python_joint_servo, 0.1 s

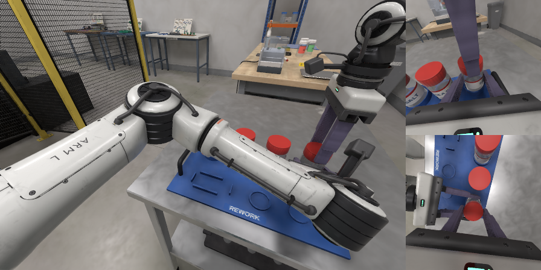R joints 127 18 -125 72 -50 83 131, 535 -141 119, 0 0 -100, 100 -1 0, 57. L joints 96 -7 -103 97 33 -85 103, 534 -140 58, 86 -14 -49, -17 -99 0, 57. Torso joints 205. Base. Camera 152 29 389, 76 27 -59, 34 -94 0
right.servo_j([2.214, 0.314, -2.188, 1.253, -0.871, 1.456, 2.283])
right.gripper.move(0.057)
left.servo_j([1.671, -0.117, -1.794, 1.687, 0.583, -1.492, 1.804])
left.gripper.move(0.057)
torso.move(0.205)
base.move(0.000, 0.000, 0.000)

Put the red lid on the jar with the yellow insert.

right.servo_j([2.222, 0.297, -2.219, 1.243, -0.847, 1.452, 2.646])
right.gripper.move(0.047)
left.servo_j([1.670, -0.120, -1.798, 1.684, 0.580, -1.492, 1.805])
left.gripper.move(0.047)
torso.move(0.206)
